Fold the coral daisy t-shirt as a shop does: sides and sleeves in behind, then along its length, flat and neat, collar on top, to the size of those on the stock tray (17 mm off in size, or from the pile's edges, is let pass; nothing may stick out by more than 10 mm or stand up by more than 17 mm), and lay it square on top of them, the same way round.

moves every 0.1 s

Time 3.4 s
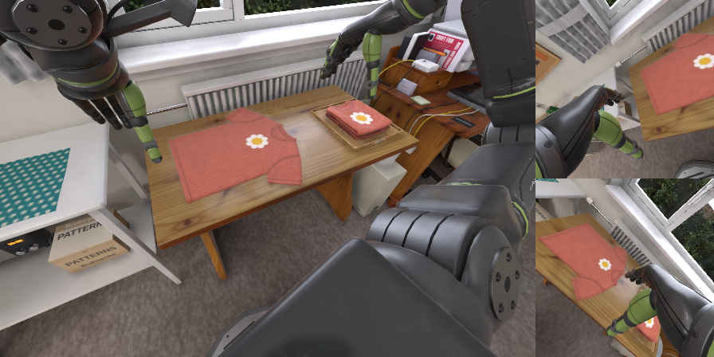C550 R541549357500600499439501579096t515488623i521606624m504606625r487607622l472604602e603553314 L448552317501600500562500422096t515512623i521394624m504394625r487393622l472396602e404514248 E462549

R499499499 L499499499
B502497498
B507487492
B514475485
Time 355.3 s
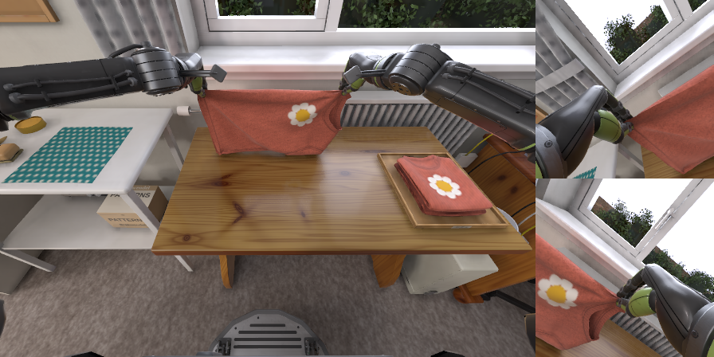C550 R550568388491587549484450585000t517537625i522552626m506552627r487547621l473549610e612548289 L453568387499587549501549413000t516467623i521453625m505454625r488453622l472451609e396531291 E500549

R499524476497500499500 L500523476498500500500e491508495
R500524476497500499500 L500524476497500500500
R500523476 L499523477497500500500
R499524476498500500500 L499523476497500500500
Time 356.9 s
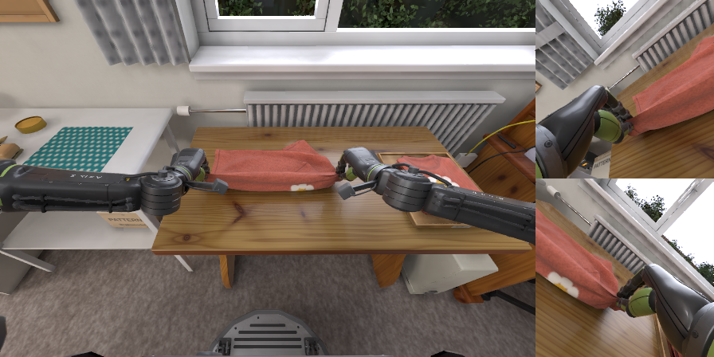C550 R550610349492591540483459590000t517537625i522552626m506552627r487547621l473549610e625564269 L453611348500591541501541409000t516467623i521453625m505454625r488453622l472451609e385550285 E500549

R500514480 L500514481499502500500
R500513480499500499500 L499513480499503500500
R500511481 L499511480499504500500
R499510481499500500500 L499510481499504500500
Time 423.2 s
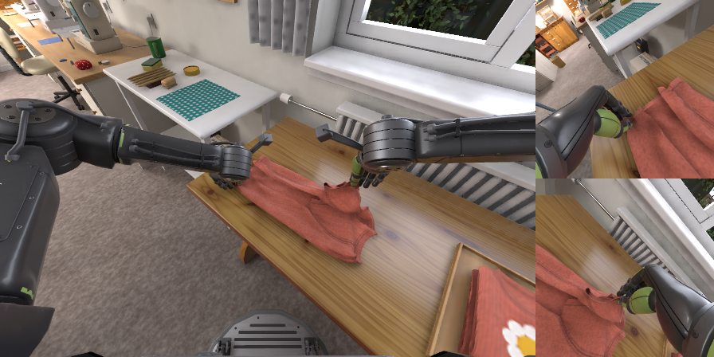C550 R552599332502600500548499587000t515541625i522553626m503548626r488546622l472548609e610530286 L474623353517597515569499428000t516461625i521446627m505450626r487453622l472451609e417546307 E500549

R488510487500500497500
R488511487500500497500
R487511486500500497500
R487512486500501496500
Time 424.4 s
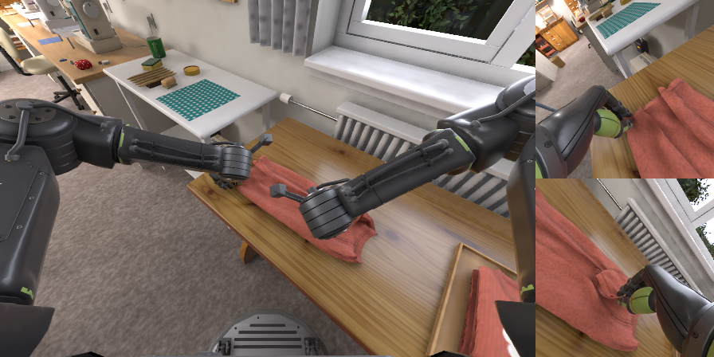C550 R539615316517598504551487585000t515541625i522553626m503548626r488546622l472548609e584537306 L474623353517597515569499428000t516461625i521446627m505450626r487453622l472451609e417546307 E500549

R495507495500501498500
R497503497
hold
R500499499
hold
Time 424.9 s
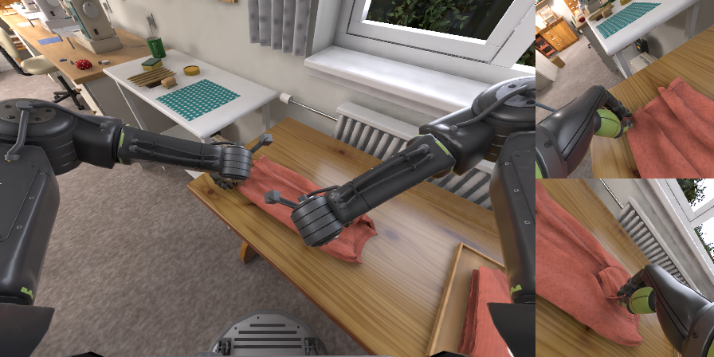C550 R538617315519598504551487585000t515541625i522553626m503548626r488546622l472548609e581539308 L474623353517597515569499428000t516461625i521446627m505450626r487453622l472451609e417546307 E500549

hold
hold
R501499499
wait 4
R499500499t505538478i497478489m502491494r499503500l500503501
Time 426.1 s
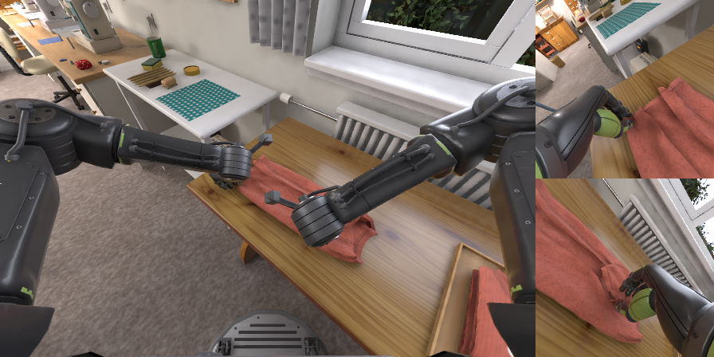C550 R537617314518598503551488585019t515531624i521566625m504565626r487566623l471570611e581539308 L474623353517597515569499428000t516461625i521446627m505450626r487453622l472451609e417546307 E500549

R498499497499500501500t500486501i500510500r501509499l502507498
R498499497499500501500t500497500i500502500m500504500l501505499
R498499498499500501500
R498499498499500501500
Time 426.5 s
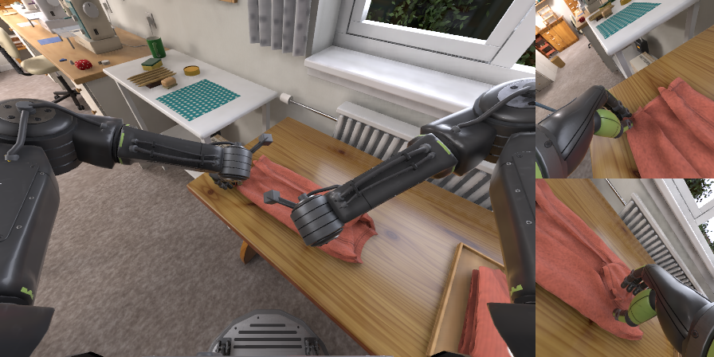C550 R536617313516599501552491585043t515518625i521576625m504576625r488575622l473578609e582539308 L474623353517597515569499428000t516461625i521446627m505450626r487453622l472451609e417546307 E500549

R498499497498500501500
R499500497
R498500497499500500500
R497499497499500500500
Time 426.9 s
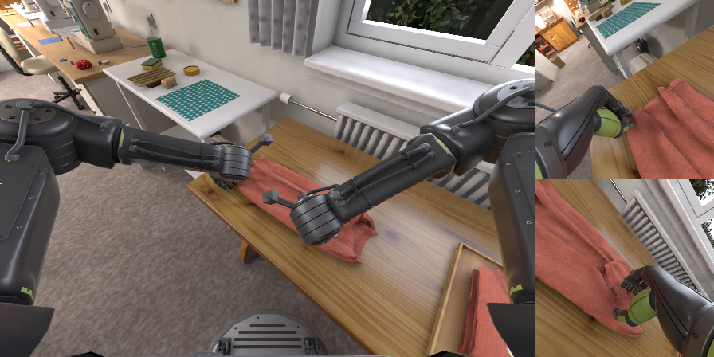C550 R535618312516599499552493585042t515518625i521576625m504576625r488575622l473578609e582539308 L474623353517597515569499428000t516461625i521446627m505450626r487453622l472451609e417546307 E500549

R497498496499500501500
R497497496499500501500
R496496496499500501500
R497495497499499501500
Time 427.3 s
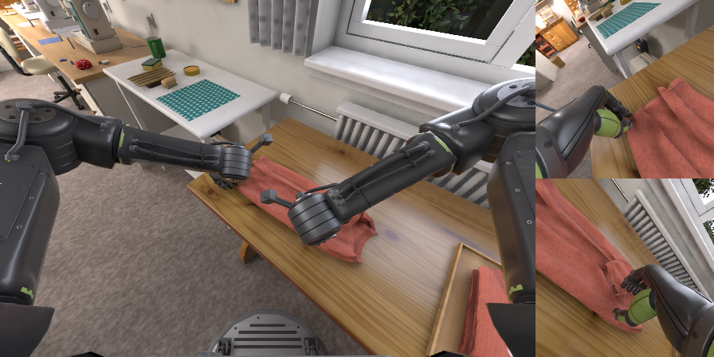C550 R534617311514599497552495586042t515518625i521576625m504576625r488575622l473578609e581539308 L474623353517597515569499428000t516461625i521446627m505450626r487453622l472451609e417546307 E500549

R498494498498499501500
R499492499498498501500
R500489501499496501500e506489495
R501486503499495501500
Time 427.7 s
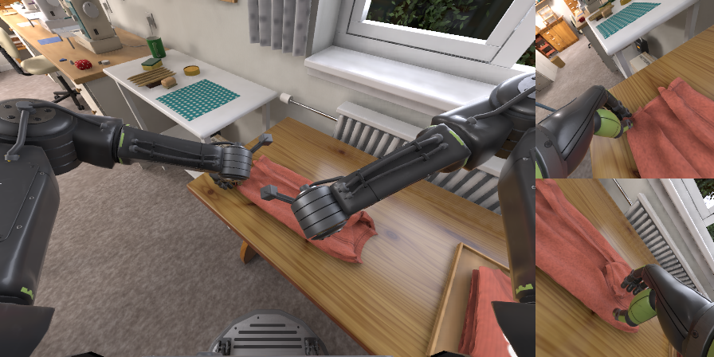C550 R534613311513599495548498588042t515518625i521576625m504576625r488575622l473578609e583536307 L474623353517597515569498428000t516461625i521446627m505450626r487453622l472451609e417546307 E500549

R502483505499495500500
R503482506499495500500
R503482507499494501500
R503484508500492502500
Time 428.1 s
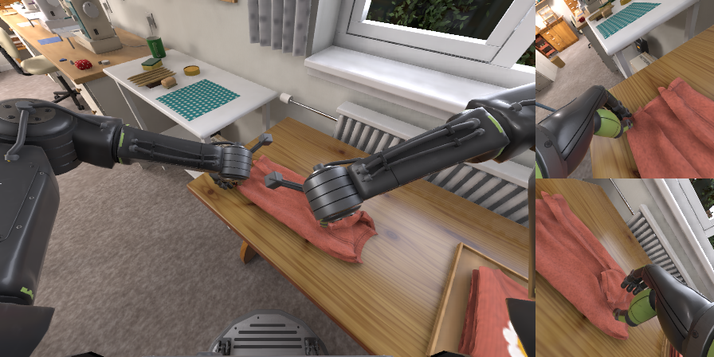C550 R535606314513599495540500592042t515518625i521576625m504576625r488575622l473578609e589531303 L474623353517597515569498428000t516461625i521446627m505450626r487453622l472451609e417546307 E500549

R504487509500491502500
R504488511500489502500
R505489513500486503500
R505490516501486503500
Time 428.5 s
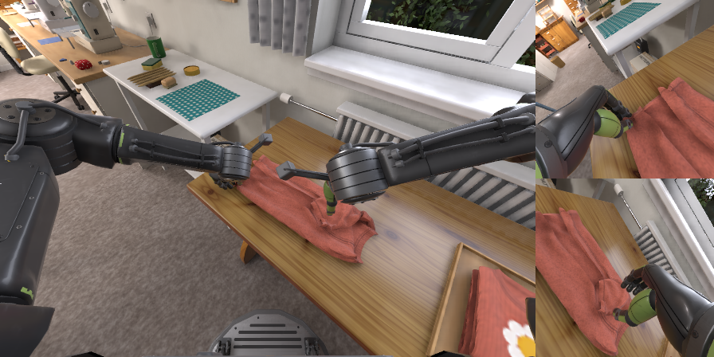C550 R537601320510599496522501598042t515518625i521576625m504576625r488575622l473578609e599529296 L474623353517597515569498428000t516461625i521446627m505450626r487453622l472451609e417546307 E500549

R505491517501487503500e523500482
R505492519500487503500e521500482
R505492521501487503500
R506492522501487503500
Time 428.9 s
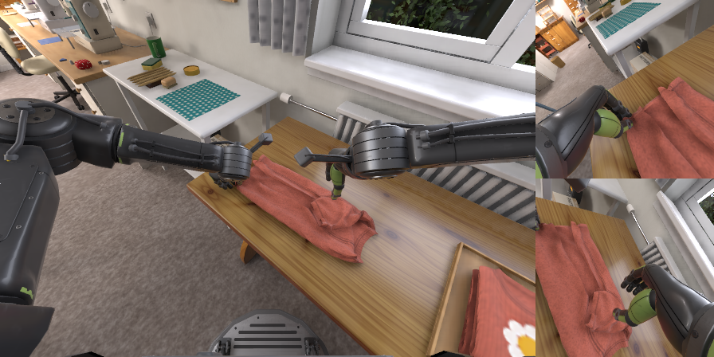C550 R538598329506600499502501600042t515518625i521576625m504576625r488575622l473578609e608530289 L474622353517597515569499428000t516461625i521446627m505450626r487453622l472451609e417546307 E500549

R506493521501488503500
R505495521501489503500
R505496520501490502500
R505496519501491502500
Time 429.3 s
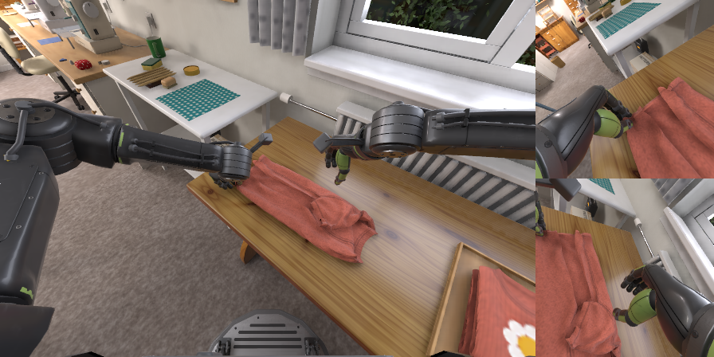C550 R541596339503600500486501599042t515518625i521576625m504576625r488575622l473578609e613532284 L474622353517597515569499428000t516461625i521446627m505450626r487453622l472451609e417546307 E500549

R504497517501492502500
R503498515500493502500e502500498
R502498512500494501500
R501498507
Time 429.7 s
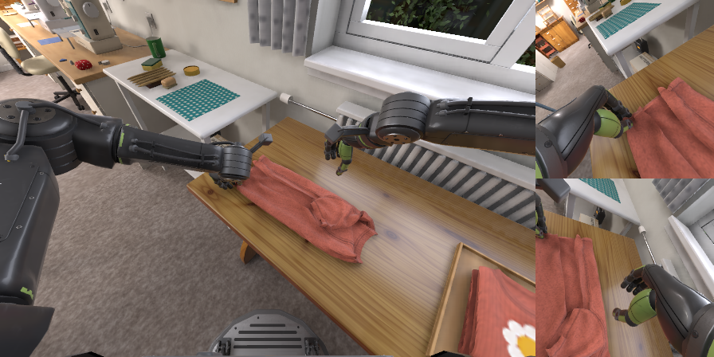C550 R542596345501600500476501597042t515518625i521576625m504576625r488575622l473578609e614533283 L474623353517597515569499428000t516461625i521446627m505450626r487453622l472451609e417546307 E500549

hold
hold
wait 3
R499498499
hold
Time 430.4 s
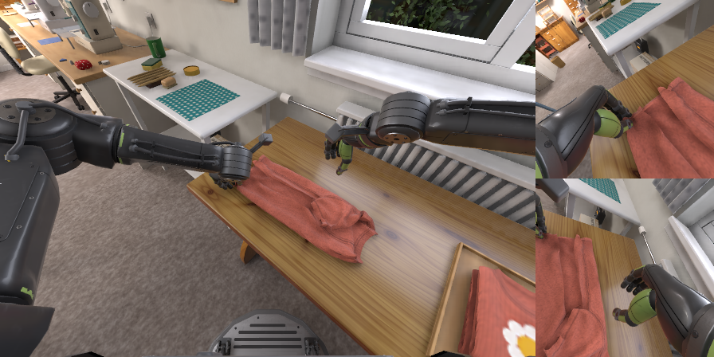C550 R542596345501600500476500597042t515518625i521576625m504576625r488575622l473578609e614533283 L474623353517597515569499428000t516461625i521446627m505450626r487453622l472451609e417546307 E500549

hold
R499499499
hold
R498499500500499501500
R495499505500498501500
R493499510500496501500
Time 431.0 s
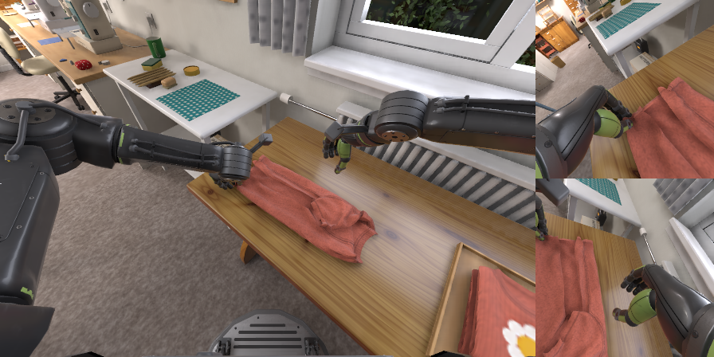C550 R541596346500600500475500597042t515518625i521576625m504576625r488575622l473578609e614534284 L474623353517597515569499428000t516461625i521446627m505450626r487453622l472451609e417546307 E500549

R489500513499494501500
R488500516499493502500
R486500517499492503500
R485501518500491503500
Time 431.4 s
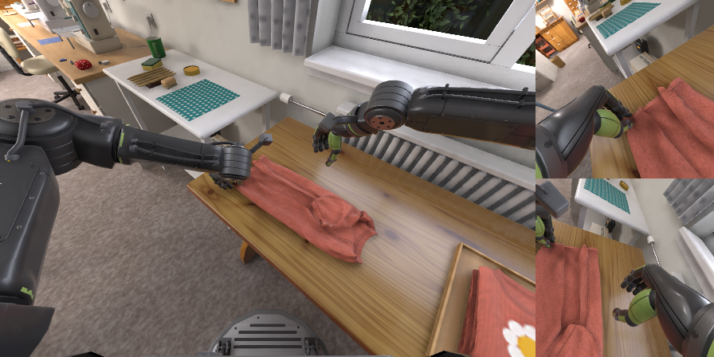C550 R535596354496600497463501593042t515518625i521576625m504576625r488575622l473578609e610534289 L474623353517597515569499428000t516461625i521446627m505450626r487453622l472451609e417546307 E500549

R483502519500490502500
R482501520499490502500
R481502520499489503500
R480503520499489504500
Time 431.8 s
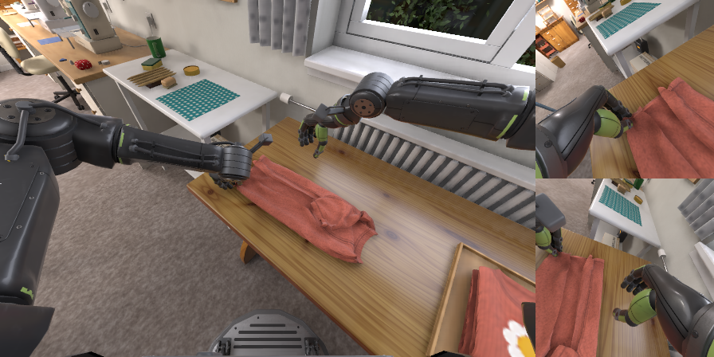C550 R527598363493600494448501585042t515518625i521576625m504576625r488575622l473578609e603537295 L474623353517597515569499428000t516461625i521446627m505450626r487453622l472451609e417546307 E500549

R480504520499489503500
R480504519499488503500
R481504518499487503500e476513517
R481504518499488503500
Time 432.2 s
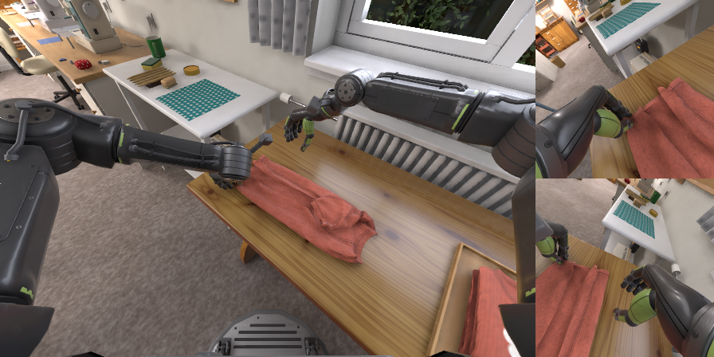C550 R518600371490599490433501574042t515518625i521576625m504576625r488575622l473578609e593543303 L474622353517597515569499428000t516461625i521446627m505450626r487453622l472451609e417546307 E500549

R479505517499491503500
R477507515498494502500
R475507513498495501500
R474507512499495501500
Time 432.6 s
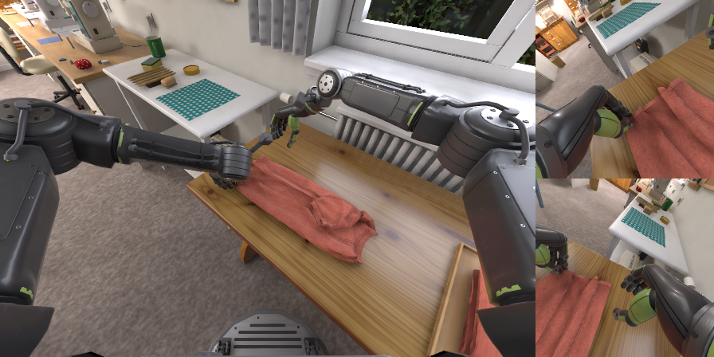C550 R507603378488598485426501567042t515518625i521576625m504576625r488575622l473578609e580549309 L474622353517597515569499428000t516461625i521446627m505450626r487453622l472451609e417546307 E500549

R475508510499495501500
R477509507499495500500
R481509504499495501500
R484509502499496501500
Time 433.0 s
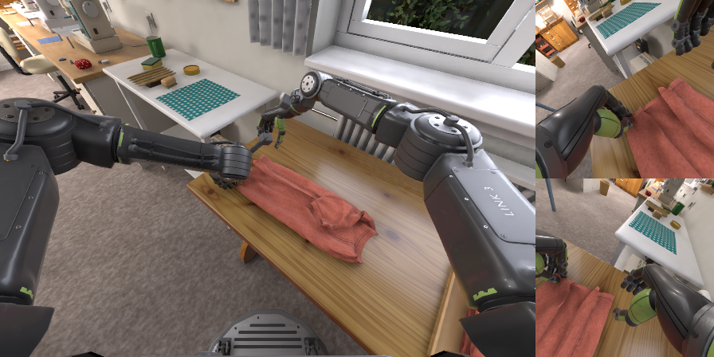C550 R498607381488598482421502561042t515518625i521576625m504576625r488575622l473578609e566554313 L475622353517597515569499428000t516461625i521446627m505450626r487453622l472451609e417546307 E500549

R488508499499497501500
R492508497500498500500
R495508497500499500500
R495508496
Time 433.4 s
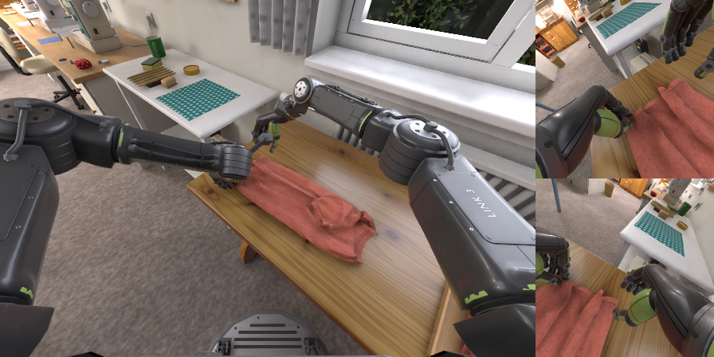C550 R494612380488597481419502559042t515518625i521576625m504576625r488575622l473578609e561557313 L475622353517597515569499428000t516461625i521446627m505450626r487453622l472451609e417546307 E500549

R495507496
R497507496
R497506496
R498505497
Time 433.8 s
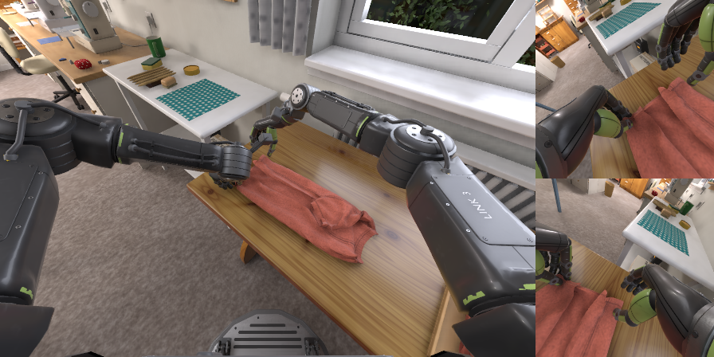C550 R492615379488597481419502559042t515518625i521576625m504576625r488575622l473578609e560559313 L475622353517597515569498428000t516461625i521446627m505450626r487453622l472451609e417546307 E500549

hold
hold
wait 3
R502499498
hold
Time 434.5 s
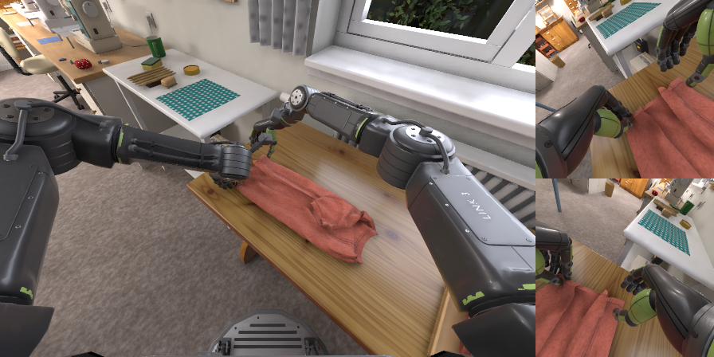C550 R492615379488597481419502559042t515518625i521576625m504576625r488575622l473578609e561560313 L475622353517597515569498428000t516461625i521446627m505450626r487453622l472451609e417546307 E500549

R501498499
hold
hold
R500501498
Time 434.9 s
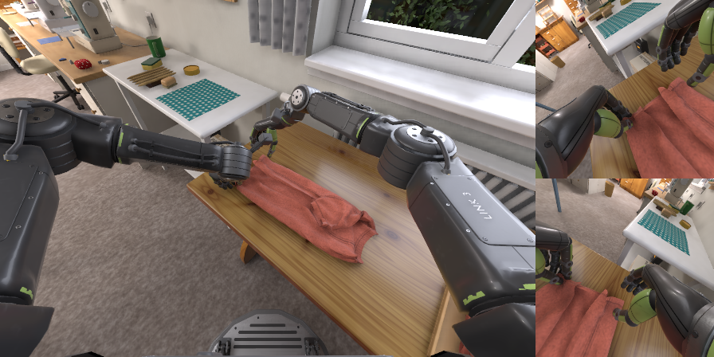C550 R492615379488597481419502559042t515518625i521576625m504576625r488575622l473578609e561560313 L475622353517597515569498428000t516461625i521446627m505450626r487453622l472451609e417546307 E500549

R501502498e498500501
R501503498e499499500
R501504498
R501506498
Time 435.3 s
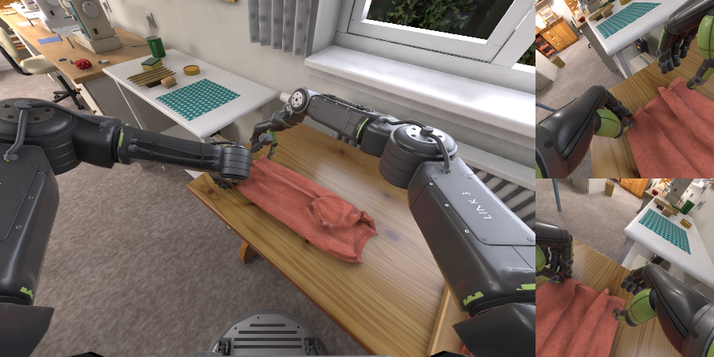C550 R492617378488597481419502559042t515518625i521576625m504576625r488575622l473578609e561560313 L475622353517597515569498428000t516461625i521446627m505450626r487453622l472451609e417546307 E500549

R502506498
R501505498
R501505498
R500506498
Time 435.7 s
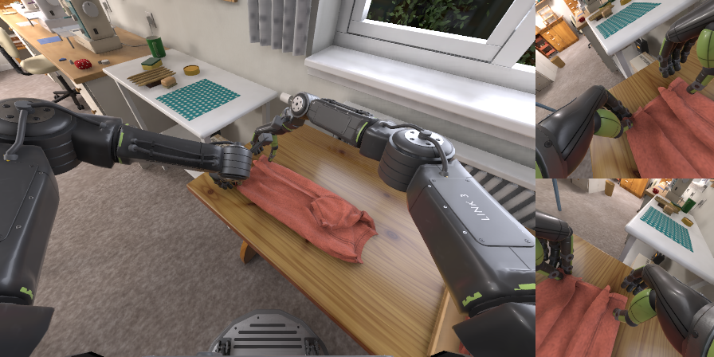C550 R493620378488597481419502559042t515518625i521576625m504576625r488575622l473578609e561561313 L475622353517597515569498428000t516461625i521446627m505450626r487453622l472451609e417546307 E500549

R500506499
R501505499
R501504498
R501504498
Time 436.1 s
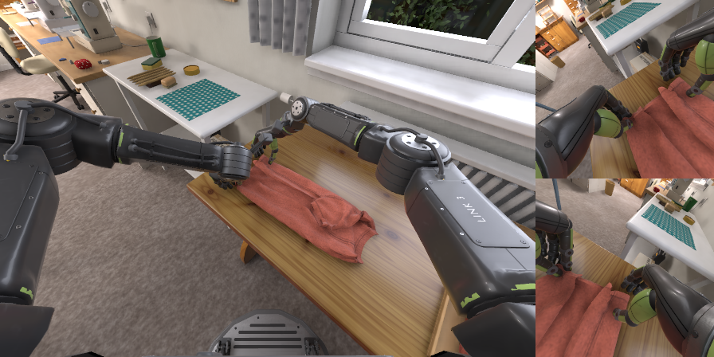C550 R493623378488597481419502559042t515518625i521576625m504576625r488575622l473578609e561563312 L475622353517597515569498428000t516461625i521446627m505450626r487453622l472451609e417546307 E500549

R500503499
hold
Rr500501500
hold
Rr499502500
Rt499506500i500495500m500495500r499495500l500496500
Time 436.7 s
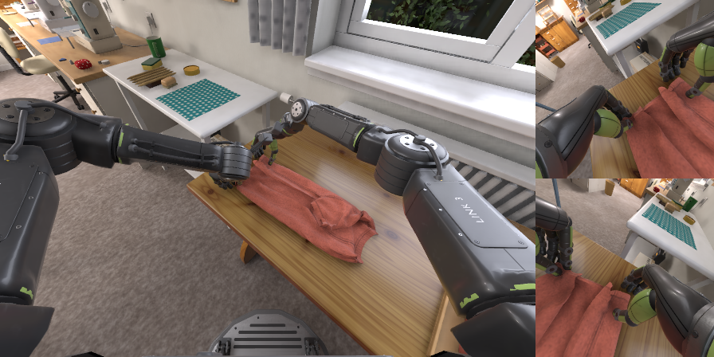C550 R493624378488597481419502559042t515518625i521576625m504575625r488575622l473578609e560564312 L474622353517597515569498428000t516461625i521446627m505450626r487453622l472451609e417546307 E500549

R501500498r500495500
Rt500506500i500495500m500495500r500495500l500496500
Rt500506500i500495500m500495500r500495500l500496500
Rt500506499i500495500m500495500r500495500l500496500
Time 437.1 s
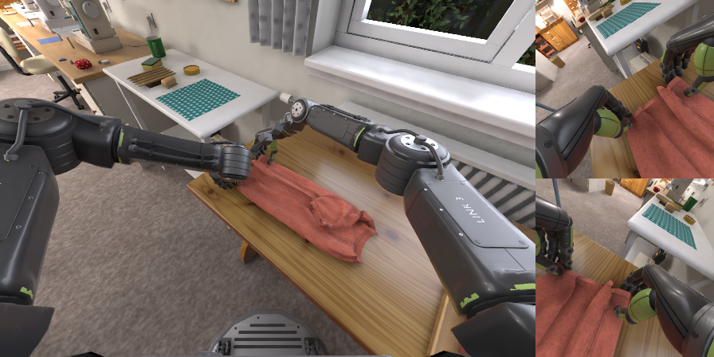C550 R493624378488597481419502559030t515524625i521569625m504569625r487569622l473573609e561564312 L474622353517597515569498428000t516461625i521446627m505450626r487453622l472451609e417546307 E500549

Rt500506499i500495500m500495500r500495500l500496500
Rt499506500i500495500m500495500r500495500l500495500
Ri500495500m500495500r500495500l500495500
Rt500504500i500495500m500495500r500495500l500495500
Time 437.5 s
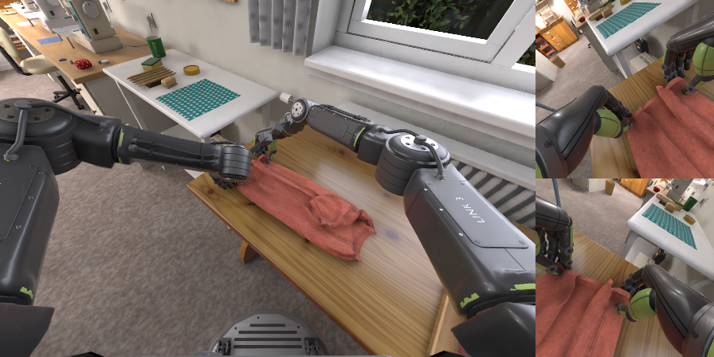C550 R493624378488597481419502559018t515529625i521563625m504562625r487563622l473567609e561564312 L475622353517597515569498428000t516461625i521446627m505450626r487453622l472451609e417546307 E500549

Rt500506499i500495500m500495500r500495500l500494500
Rt500507499i500494500m500495500r500495500l500494500
Ri500494500m500495500r500495500l500494500
Rt500506500i500493500m500495500r500495500l500494500
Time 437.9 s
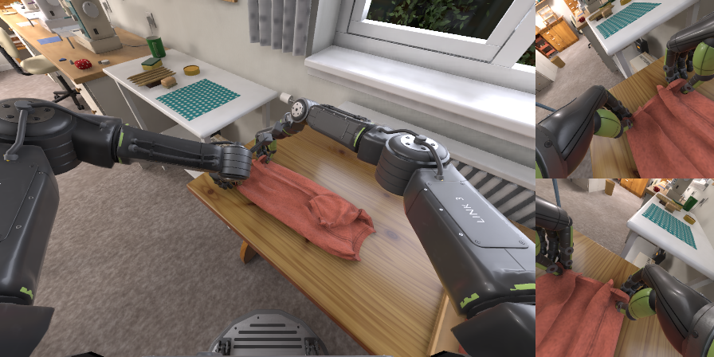C550 R493624378488597481419502559010t515532625i521557626m504556626r487556622l472559610e561564312 L474622353517597515569499428000t516461625i521446627m505450626r487453622l472451609e417546307 E500549

Rt500502499i500492499m500495499r500495500l500494500
Ri499491498m500494499r500495500l500494500
Ri499493498m500495500r500494500l500494500
Rm500495500
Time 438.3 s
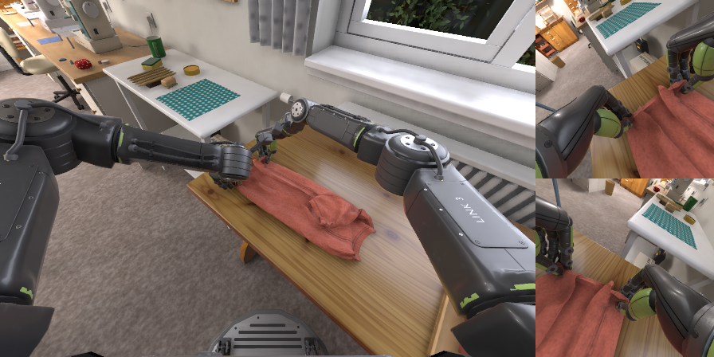C550 R493624378488597481419502559004t515532625i521551626m504551625r487551622l472553610e561564312 L474622353517597515569498428000t516461625i521446627m505450626r487453622l472451609e417546307 E500549

Rt500509498i500495498m500498499
Rt502526491i499487494m500495496
Rt505540481i497479490m501491494
Rt506542477i495477488m501489494
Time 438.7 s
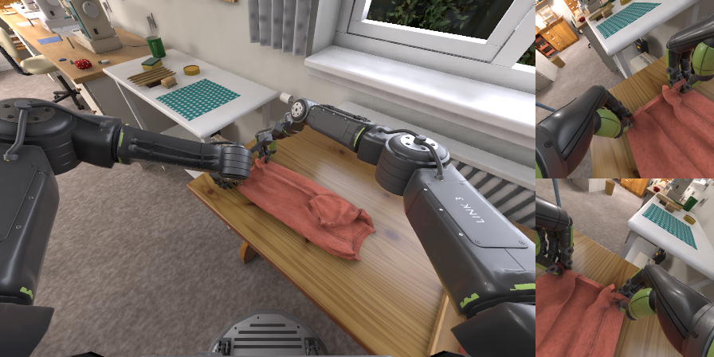C550 R493624378488597481419502559000t515536624i524549625m504549625r487547622l472549610e561564312 L474622353517597515569499428000t516461625i521446627m505450626r487453622l472451609e417546307 E500549

R501500498t505540478m501489494
Rt506540478i495475487m500488494
Rm501488494
R501500498t507541477i496474486m503488494
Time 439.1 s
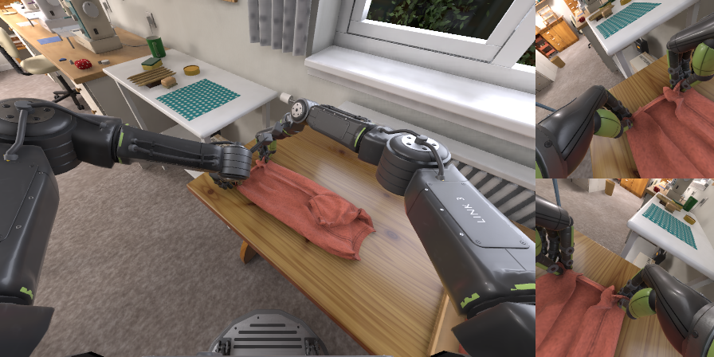C550 R493624378488597481419502559000t514538624i522550626m502548625r487547622l472549610e561564312 L475622353517597515569498428000t516461625i521446627m505450626r487453622l472451609e417546307 E500549

hold
R502500498
Rm501486493
hold
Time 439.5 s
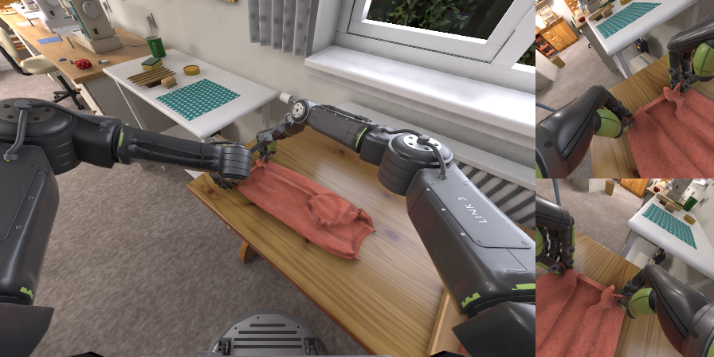C550 R494624377488597481419502559000t515538624i522551626m504549626r487547622l472549610e562564312 L475622353517597515569498428000t516461625i521446627m505450626r487453622l472451609e417546307 E500549

R502500498
hold
hold
hold
R502500498
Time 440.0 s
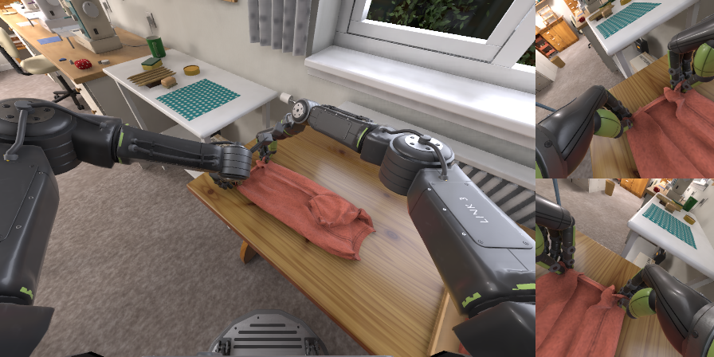C550 R494624377488597481419502559000t514538624i522551626m503549626r487547622l472549610e562564312 L475622353517597515569498428000t516461625i521446627m505450626r487453622l472451609e417546307 E500549

hold
R502500498
hold
hold
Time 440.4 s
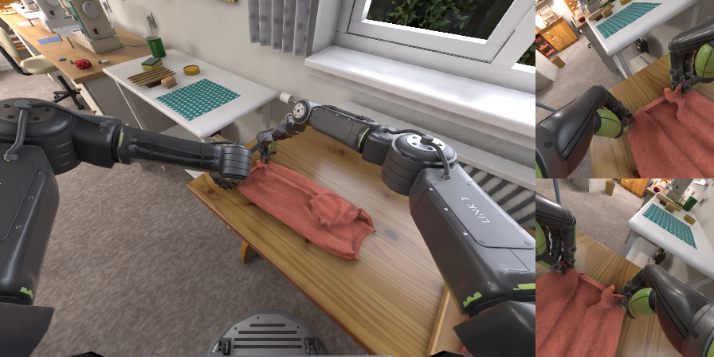C550 R494624377488597481419502559000t514538624i522551626m503549626r487547622l472549610e563564312 L475622353517597515569498428000t516461625i521446627m505450626r487453622l472451609e417546307 E500549

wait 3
R501497499 L501497499
R502493498 L501495499
R502489498t506538480i496475487m502488493 L502493498
R502487498t506536481i496476488 L503491497
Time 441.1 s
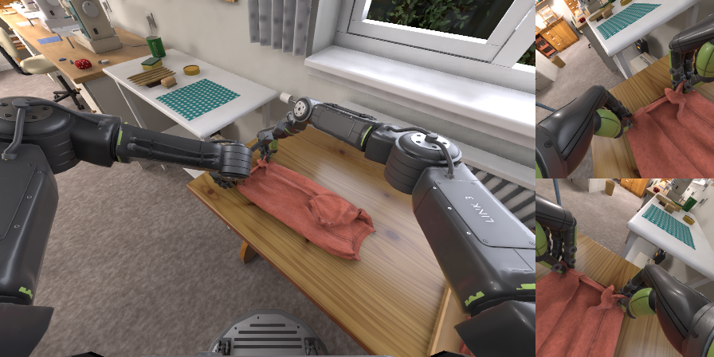C550 R495621376488597481419502559000t514538624i522551626m503549626r487547622l472549610e565562312 L475621352517597515569498428000t516461625i521446627m505450626r487453622l472451609e417545307 E500549

R502486497t506537480 L503490497
R503487496t506538480 L503490496
R504487496t506538479i496475487m502487493 L504490495
R504487495t506539478 L505489495e506493501
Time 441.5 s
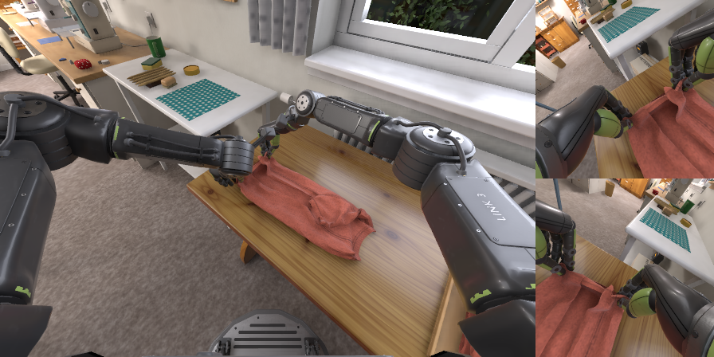C550 R496616375488597481419502559000t515538624i522551626m503549626r487547622l472549610e568559312 L476617351517597515569499428000t516461625i521446627m505450626r487453622l472451609e417543307 E500549

R505488494501500501500t506540477i496474486 L506489495e506492501
R506489494i496473486m502486492 L506490494500500501500
R507491494 L506491494
R506492494e508494499 L506491495
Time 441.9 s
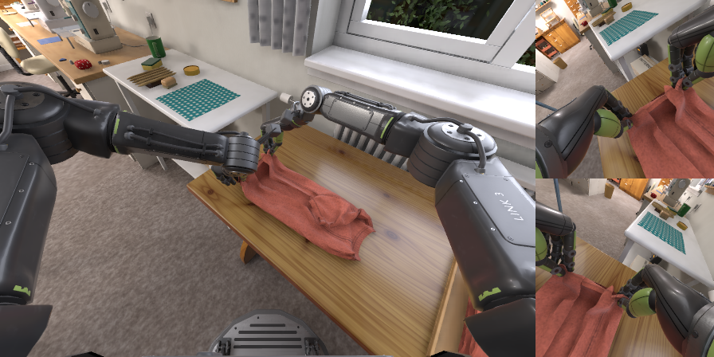C550 R498612373487597482419500559000t515539624i522551626m504549626r487547622l472549610e573557311 L479613349517597515569499428000t516461625i521446627m505450626r487453622l472451609e419540307 E500549

R506494495e507494498 L505492495501500500500
R504495496 L503494495
R502496498500500501500 L502496498
hold
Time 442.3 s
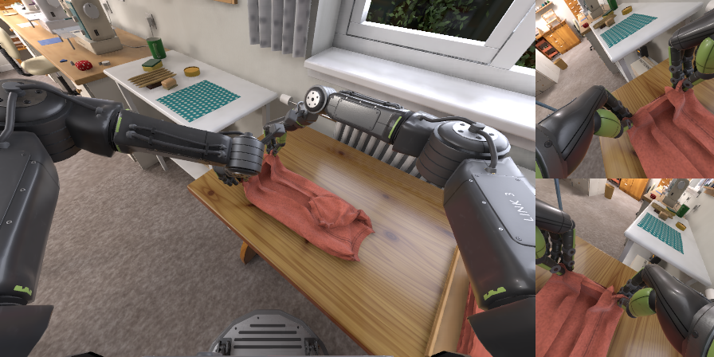C550 R500612372487597482419500559000t515539624i522551626m505549626r487547622l472549610e576556310 L480612348517597516569500428000t516461625i521446627m505450626r487453622l472451609e420540307 E500549

hold
hold
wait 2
R503495497 L502495497
R505492495 L505491495
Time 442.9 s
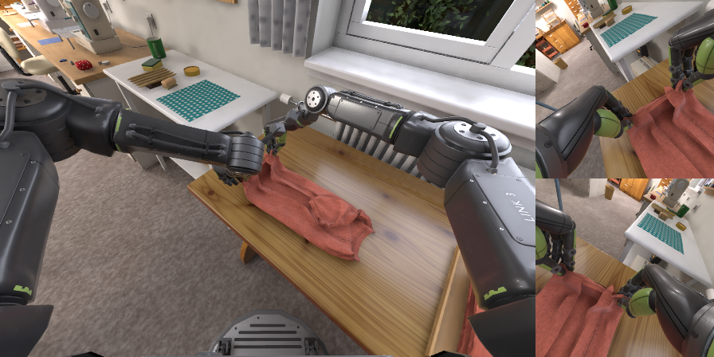C550 R500611372487597481419500559000t515539624i522551626m505549626r487547622l472549610e577556310 L481611347517597516569500428000t516461625i521446627m505450626r487453622l472451609e421539307 E500549

R508488494 L508489494
R510487493 L510488493
R511486491 L511486491
R512486490 L512486490
